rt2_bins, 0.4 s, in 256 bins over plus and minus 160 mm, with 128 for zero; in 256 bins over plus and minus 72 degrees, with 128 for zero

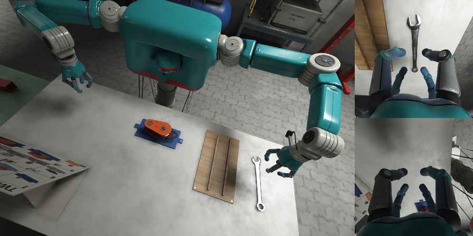R 334 -301 135, 1 0 -100, -47 88 0, 39, tips 0 -26 123, 26 0 123, 0 26 123, -26 0 123. L 406 561 126, -1 -1 -100, -76 66 0, 48, tips 0 31 123, 31 0 124, 0 -31 123, -31 0 123. Base. Camera 731 187 703, -57 -6 -82, -29 95 13

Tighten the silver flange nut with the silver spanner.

0 128 128 128 128 128 128 175 128 128 128 128 128 128 128 128 128 128 128 128 111 107 175 129 127 104 158 128 128 128 128 128 128 128 128 128 128 128 128 128 128 128
